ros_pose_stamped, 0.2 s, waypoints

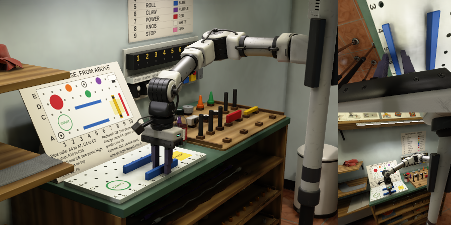R 364 479 30, -1 0 -100, 90 43 -1, 30. Base. Camera -830 1109 568, 85 -46 -27, -48 -88 1
pose: {position: {x: 0.3643, y: 0.4786, z: 0.0302}, orientation: {x: -0.532, y: -0.847, z: 0.001, w: 0.003}}
gripper: {position: 0.0299}
base: {forward: 0.0000, left: 0.0000, turn_left: 0.000}

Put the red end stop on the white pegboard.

pose: {position: {x: 0.3683, y: 0.4706, z: 0.0647}, orientation: {x: -0.533, y: -0.846, z: -0.001, w: 0.004}}
base: {forward: 0.0004, left: 0.0004, turn_left: 0.000}
